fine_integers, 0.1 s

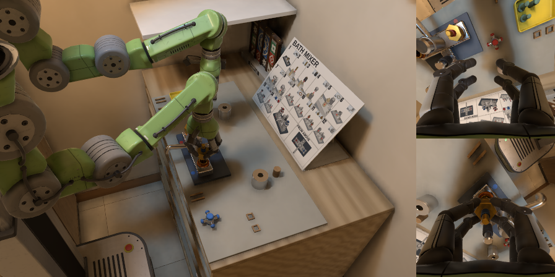R 488 -21 119, 0 0 -100, -76 64 0, 15, tips 19 -15 146, 18 15 146, -18 15 146, -18 -16 146. L 580 181 179, -2 -1 -100, 41 91 -1, 34, tips 19 26 146, 18 -25 147, -18 -25 146, -18 25 147. Base. Camera 280 -682 896, 22 66 -72, 95 -32 0
48774,-2117,11919,-13242,28485,53,1473,1859,-1527,14566,1842,1546,14602,-1842,1532,14566,-1842,-1590,14560,58019,18127,17927,-6526,-30545,163,3423,1895,2553,14645,1842,-2470,14700,-1842,-2529,14622,-1842,2540,14670,0,0,0

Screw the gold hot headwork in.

48764,-2137,11952,-13240,28492,61,53,1681,1093,13158,2142,-2554,12002,-1542,-2368,12166,-1542,2308,12156,62341,20697,15615,-2635,-31319,-30,3453,1880,2589,14668,1842,-2462,14705,-1842,-2523,14627,-1842,2553,14680,-5,16,0
